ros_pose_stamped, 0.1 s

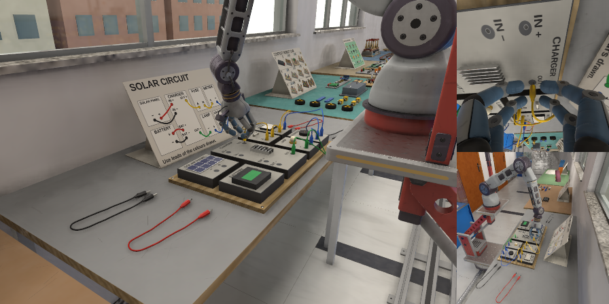R 682 -165 82, -2 -38 -92, 100 -7 1, 22, tips 18 -20 131, 18 18 128, -18 18 146, -18 -18 146. Base. Camera 128 772 451, 51 -78 -37, -84 -54 -1
pose: {position: {x: 0.6822, y: -0.1646, z: 0.0817}, orientation: {x: 0.719, y: 0.667, z: -0.140, w: 0.134}}
gripper: {position: 0.0219}
thumb: {thumb_x: 0.0184, thumb_y: -0.0196, thumb_z: 0.1305}
index: {index_x: 0.0184, index_y: 0.0183, index_z: 0.1281}
middle: {middle_x: -0.0184, middle_y: 0.0179, middle_z: 0.1463}
ring: {ring_x: -0.0184, ring_y: -0.0180, ring_z: 0.1462}
base: {forward: 0.0000, left: 0.0000, turn_left: 0.000}

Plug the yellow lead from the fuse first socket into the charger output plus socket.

pose: {position: {x: 0.6813, y: -0.1652, z: 0.0802}, orientation: {x: 0.719, y: 0.667, z: -0.141, w: 0.134}}
gripper: {position: 0.0221}
thumb: {thumb_x: 0.0184, thumb_y: -0.0205, thumb_z: 0.1303}
index: {index_x: 0.0184, index_y: 0.0174, index_z: 0.1279}
middle: {middle_x: -0.0184, middle_y: 0.0178, middle_z: 0.1463}
ring: {ring_x: -0.0184, ring_y: -0.0182, ring_z: 0.1462}
